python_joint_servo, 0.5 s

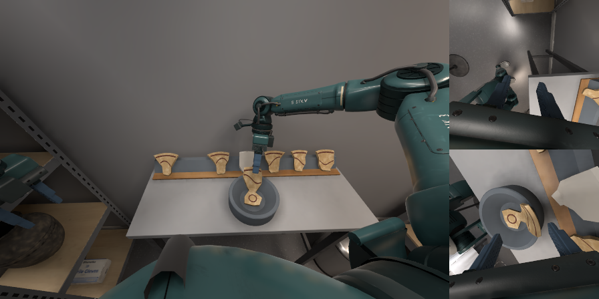R joints 105 42 -124 87 -56 78 -29, 441 -232 121, -35 17 -92, 81 -44 -39, 81. L joints -36 110 37 121 -76 81 -78, 366 330 212, 0 -1 -100, 87 -49 0, 47. Torso joints 448. Base. Head -15 42. Camera 110 -22 533, 72 -19 -67, -26 -97 0
right.servo_j([1.831, 0.741, -2.162, 1.524, -0.980, 1.368, -0.512])
right.gripper.move(0.081)
left.servo_j([-0.622, 1.922, 0.646, 2.112, -1.323, 1.414, -1.356])
left.gripper.move(0.047)
torso.move(0.448)
base.move(0.000, 0.000, 0.000)
head.move(-0.264, 0.734)

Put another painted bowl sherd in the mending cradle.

right.servo_j([2.005, 0.911, -2.155, 1.627, -1.209, 1.367, -0.625])
right.gripper.move(0.047)
left.servo_j([-0.621, 1.925, 0.647, 2.111, -1.320, 1.416, -1.356])
torso.move(0.447)
head.move(-0.263, 0.732)
